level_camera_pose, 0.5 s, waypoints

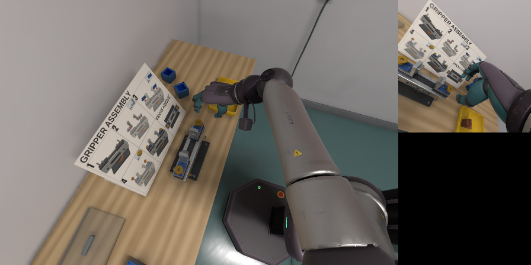R 31 508 331, -15 98 12, -93 -18 33, 47, tips 15 16 125, 24 78 125, 6 78 126, -10 40 66, -22 39 59. Camera 764, 0 89 45, 100 0 0
R508627333485598512407482533047t500500500i500500500m500500500r500500500l500500500

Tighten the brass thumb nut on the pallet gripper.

done
